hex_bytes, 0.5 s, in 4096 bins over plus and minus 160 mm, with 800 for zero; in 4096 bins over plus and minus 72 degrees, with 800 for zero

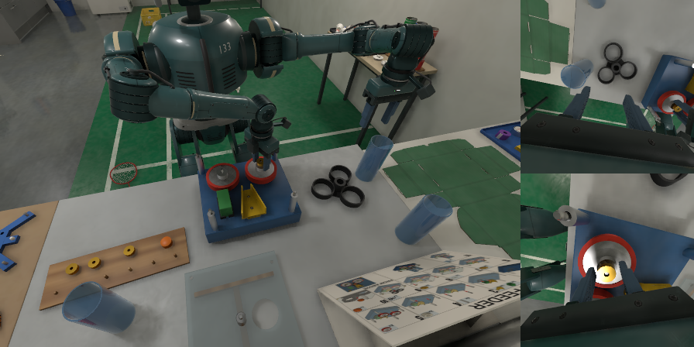R 8 569 539, 0 100 0, 66 0 -75, 42. L 329 401 546, 0 100 0, -97 0 -26, 60. Base. Camera 693, 1 76 65, 100 -1 0

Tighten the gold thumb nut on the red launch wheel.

8067F88038017FF2239E3800800800800800800750800800800
